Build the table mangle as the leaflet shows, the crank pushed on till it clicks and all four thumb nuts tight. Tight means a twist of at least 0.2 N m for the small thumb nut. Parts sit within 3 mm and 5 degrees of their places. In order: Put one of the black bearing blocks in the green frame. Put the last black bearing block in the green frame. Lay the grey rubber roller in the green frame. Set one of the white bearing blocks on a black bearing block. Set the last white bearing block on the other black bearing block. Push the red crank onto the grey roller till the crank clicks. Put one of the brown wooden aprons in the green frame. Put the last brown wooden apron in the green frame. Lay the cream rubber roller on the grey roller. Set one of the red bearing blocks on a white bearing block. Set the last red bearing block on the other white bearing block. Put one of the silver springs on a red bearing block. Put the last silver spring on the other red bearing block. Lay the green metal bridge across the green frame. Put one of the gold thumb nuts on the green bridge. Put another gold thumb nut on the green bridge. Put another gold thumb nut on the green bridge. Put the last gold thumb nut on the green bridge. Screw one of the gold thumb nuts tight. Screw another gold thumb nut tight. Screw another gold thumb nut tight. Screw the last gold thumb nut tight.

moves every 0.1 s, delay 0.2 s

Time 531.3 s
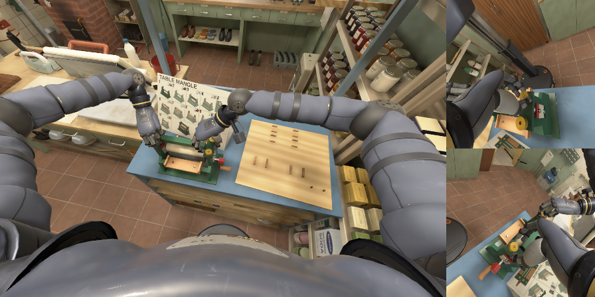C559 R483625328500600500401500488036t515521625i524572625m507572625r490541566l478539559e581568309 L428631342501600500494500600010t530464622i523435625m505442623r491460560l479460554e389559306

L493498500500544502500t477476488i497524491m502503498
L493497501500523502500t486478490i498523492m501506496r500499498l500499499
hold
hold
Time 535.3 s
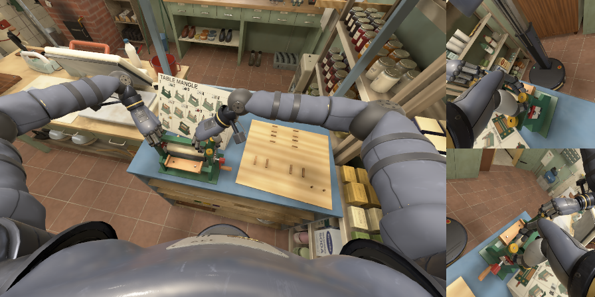C559 R483625329500600500401500488036t515521625i524572625m507572625r490541566l478539559e582568310 L427631342500600500441500581021t515471625i524437626m506434625r490460566l478461559e381559299

L501499501500541500500t501489498i499502499r500500497l501499497e519497518
L501500500500542500500t500489497i499504498m500505498
L501499500500543501500t497488497i499506498m500505498r500500497
L500499499500543501500t494487496i499507498m500506498r500500497l500500498e513494511
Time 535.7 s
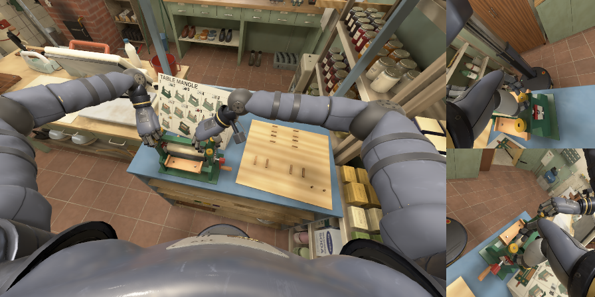C559 R483625329500600500401500488036t515521625i524572625m507572625r490541566l478539559e582568309 L427631342501600500493500600018t520469625i523437625m506436625r490460564l479460557e388558306

L501500499500543500500t493486495m500508497l500500498
L502499499500541500500t492485495m500508497r500500497l500500498
L503499498500526500500r500500497l500499498
L504499498500510500500t490487495l500499498
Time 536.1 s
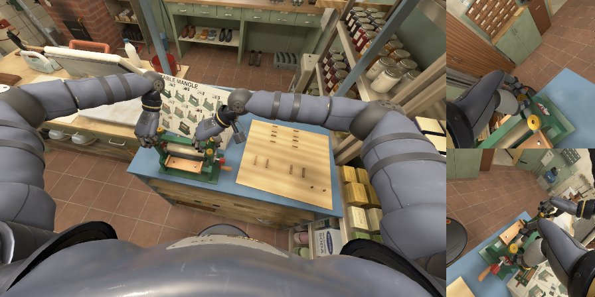C559 R484625329500600500401500488036t515521625i524572625m507572625r490541566l478539559e582568309 L427631342501600500554499584013t522466624i523441624m506436625r490460561l479460555e393556309

Lt489488495m500509496r500499497l500499498
L504499497500500500500
L504499497500499500500t494492497i500501500m499507497l500500499
L504498497500495500500t496496499m500503499r500500501
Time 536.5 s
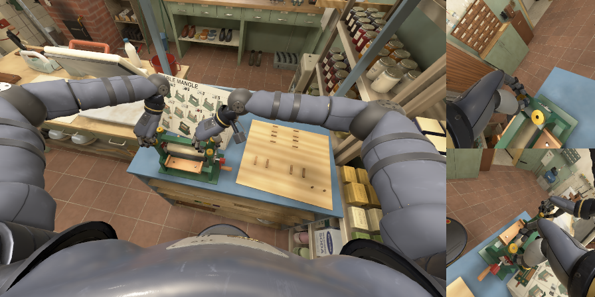C559 R484625328500600500401500488036t515521625i524572625m507572625r490541566l478539559e583568309 L427631342500600500562500579011t521465623i523442624m507436625r490459557l478459552e393556309

L504497497500489500500t500501500i500499500m500499500r500501501l500500501
L504497497500474499500t500502500i500498500m500498500e497499498
L503498497500457499500t500503500i500496500m500497500
L503499498500449500500t499503500i500496500m500496500
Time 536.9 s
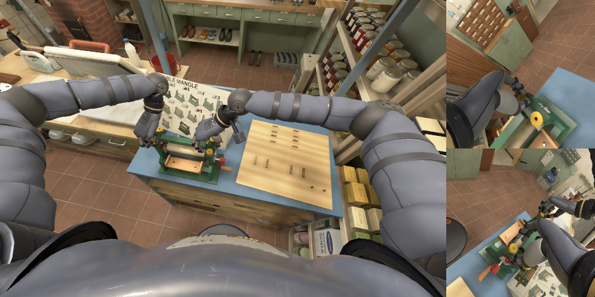C559 R484625329500600500401500488036t515521625i524572625m507572625r490541566l478539559e582568309 L427630342500600500544500590016t522468624i523440624m507434625r491460558l478459553e393556309

L501499499500448500500t496508500i500491500m500494500r500500502l501501502
L500499500500449499500t494509500i500490501m500496500r499499505l501502503e479502481
L499500500500449499500t494508500i500491501l500501502
L499501500500448500500t496503500i500497501r500500503l500500502
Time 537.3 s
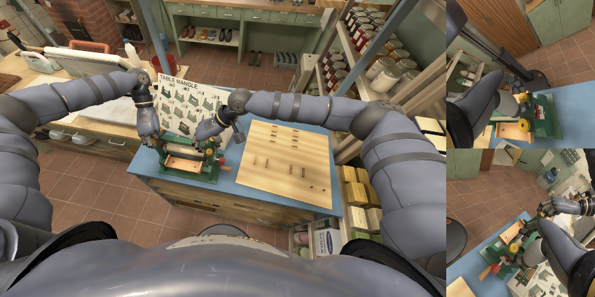C559 R483625329500600500401500488036t515521625i524572625m507572625r490541566l478539559e582568310 L427630342500600500469500595031t519475624i523431625m507429625r490460560l479460555e385559303

L499502499500451500500r500500502l500500502e473499469
L500501499500469499500r500500502
L500500499501488499500r500500502l500500502
Lr500500502l500500502
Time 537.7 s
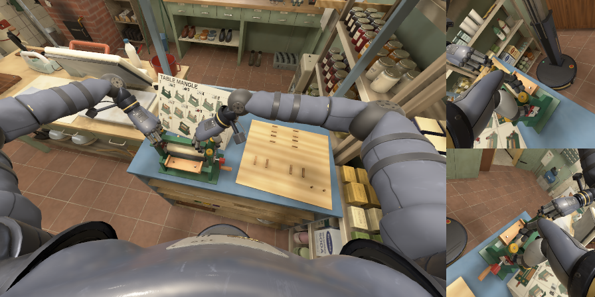C559 R484625329500600500401500488036t515521625i524572625m507572625r490541566l478539560e582568310 L427631342500600500417500556035t515478624i523428626m507428625r490460564l478460557e376559293

hold
hold
hold
Lt500496500i500506500m500505500
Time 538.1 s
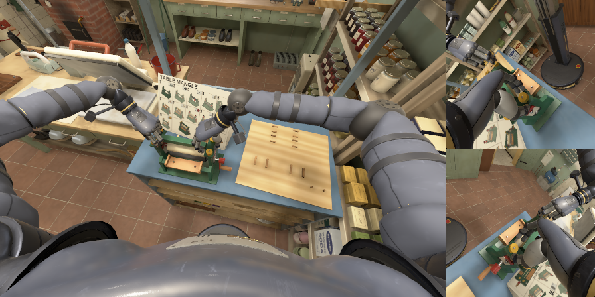C559 R483625329500600500401500488036t515521625i524572625m507572625r490541566l478539559e582568309 L427631342500600501416500554035t515478624i523428626m507428625r490460566l478460559e375559292

hold
Lt500496500i500506500m500505500
Lt500497500i500506500m500505500
Lt500497500i500506500m500505500
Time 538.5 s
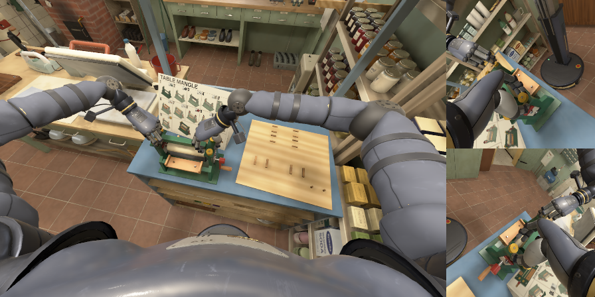C559 R483625329500600500401500488036t515521625i524572625m507572625r490541566l478539560e582568310 L427631342500600501416500554027t515475624i523434626m507433625r490460566l478460559e375559292

Lt500497500i500501499m500502500
Lt500496500i500500499m500499499
Lt500496500
L499500501500511500500t500496499i500505499m499505499
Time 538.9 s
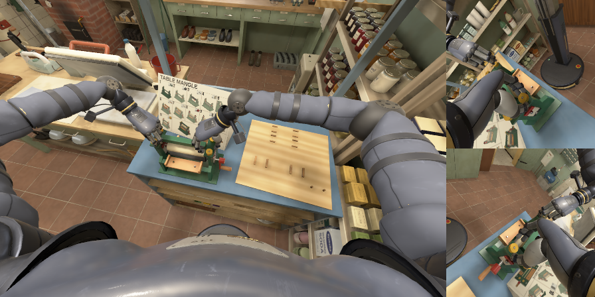C559 R483625329500600500401500488036t515521625i524572625m507572625r490541566l478539559e582568310 L427631342500600501416500554022t515472624i524435625m507435626r490460566l478460559e375559292

L500500500500533500500t501484495i499513497m499512496r500500498l501500499
L501500500500548500500t503472489i497519494m499519493r500500497l501500497e526501530
L500500500500553501500t503468485i497518493m500519491
L500500501500554501500t500468485r500500497e526496525
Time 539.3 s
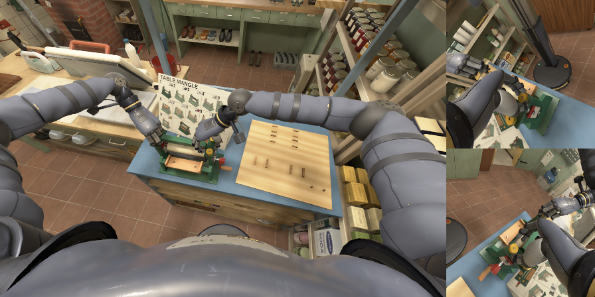C559 R483625329500600500401500488036t515521625i524572625m507572625r490541566l478539559e582568310 L427631342501600501446500584016t518469624i524439625m506437625r490460564l479460558e381559300

L499500500500554501500t496469486i497518493m499516493r500500497l501500498
L497500500500554501500t490470486i497520492m499514493l501499498
L496499501501555501500t486471487m500512494r500500497l500499498e512490511
L497499501501544501500t483474488i498521492l500500498
